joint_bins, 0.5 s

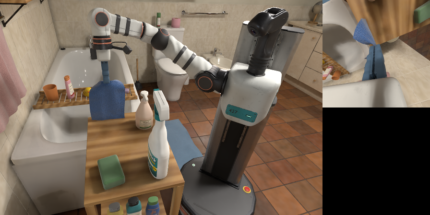R joints -3 120 51 -53 103 -164, 352 -484 993, 13 12 -98, 73 66 18, 2. Torso joints 557. Camera 834 7 1334, -73 -38 -57, -49 87 5

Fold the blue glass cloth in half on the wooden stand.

105 138 157 154 93 153 1 128
